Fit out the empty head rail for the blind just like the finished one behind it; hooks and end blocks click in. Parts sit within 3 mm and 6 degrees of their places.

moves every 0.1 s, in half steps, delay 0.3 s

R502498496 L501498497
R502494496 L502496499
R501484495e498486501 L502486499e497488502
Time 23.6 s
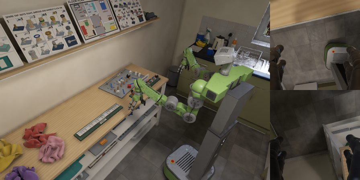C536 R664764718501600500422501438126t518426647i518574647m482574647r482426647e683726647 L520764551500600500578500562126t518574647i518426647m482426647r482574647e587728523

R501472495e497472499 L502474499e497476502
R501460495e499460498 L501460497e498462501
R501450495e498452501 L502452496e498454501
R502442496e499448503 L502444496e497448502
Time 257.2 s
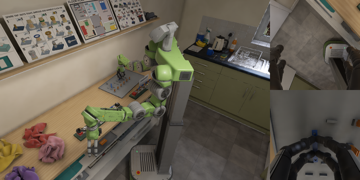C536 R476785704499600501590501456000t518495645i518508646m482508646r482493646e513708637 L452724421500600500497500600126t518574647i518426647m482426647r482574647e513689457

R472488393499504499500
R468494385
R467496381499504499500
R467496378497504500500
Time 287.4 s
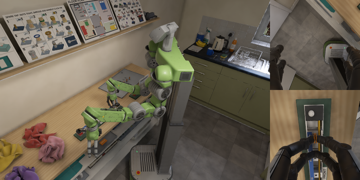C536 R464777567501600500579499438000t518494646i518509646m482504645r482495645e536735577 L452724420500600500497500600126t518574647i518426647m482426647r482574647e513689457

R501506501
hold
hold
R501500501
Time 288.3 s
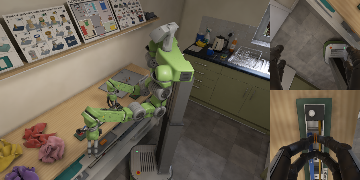C536 R464778567501600500579499438000t518494646i518509646m482504645r482495645e536735577 L452724420500600500497500600126t518574647i518426647m482426647r482574647e513689457

hold
hold
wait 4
Rt500522488i500466478m500470480r500530480
Rt500509496i500486494m500487494r500513494
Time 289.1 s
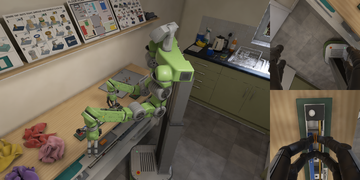C536 R464778567501600500579499438000t518494646i518509646m482504645r482495645e536735577 L452724420500600500497500600126t518574647i518426647m482426647r482574647e513689457

Rt500499500i500500501m500500501r500500501
R501500501t500499500i500501500m500501500r500499500
Rt500498499i500501499m500501499r500499499
Rt500498500i500502499m500501499r500499499
Rt500494500i500504499m500505499r500495499
Rt500490501i500508500m500509500r500492500
Rt500489501i500506500
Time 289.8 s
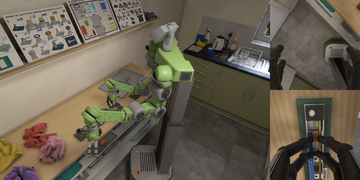C536 R464778567501600500579499438003t518492646i518511647m482506646r482492646e536735577 L452724420500600500497500600126t518574647i518426647m482426647r482574647e513689457

Rt500489502i500503501m500507501r500494501
Rt500496501r500497501
R504496502t500501501
R506490503t500503500
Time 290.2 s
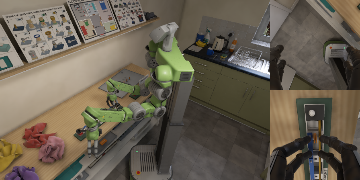C536 R464778567501600500579499438019t518483646i518518646m482514646r482485646e536735577 L452724420500600500497500600126t518574647i518426647m482426647r482574647e513689457

R503478506
R498466510
R490466528t500501500
R484470550500498500500
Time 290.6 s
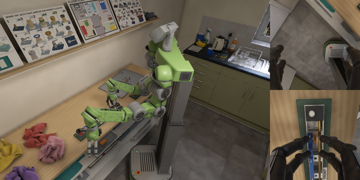C536 R464776567501600500579499438019t518482647i518517647m482517646r482483647e537735577 L452724420500600500497500600126t518574647i518426647m482426647r482574647e513689457

R474480575
R469492596500498500500
R477498611501496501500
R491502617501496501500
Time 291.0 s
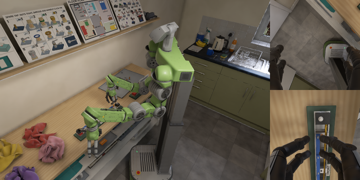C536 R461770575501600500579499439018t518483647i518517647m482517646r482483647e534731577 L452724420500600500497500600126t518574647i518426647m482426647r482574647e513689457

R509502619
R525502619501498501500
R535502618503496500500
R539500616503496500500
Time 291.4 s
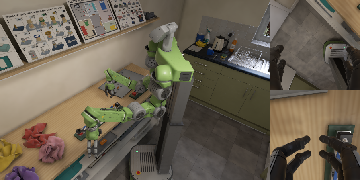C536 R457770598501600499581499441018t518483647i518517647m482517646r482483647e528729582 L451724420500600500497500600126t518574647i518426647m482426647r482574647e513689457

R545502617
R550506617503498500500
R552506615503496500500
R552502613503496500500
